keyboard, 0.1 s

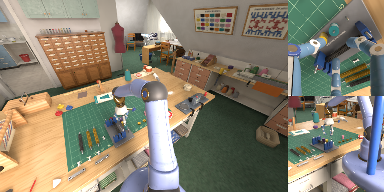R -157 620 534, 0 100 0, -59 0 -81, 45, tips 0 -30 147, 27 15 146, -26 15 146. Camera 749, 0 60 80, 100 0 0

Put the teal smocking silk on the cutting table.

> d2 f12
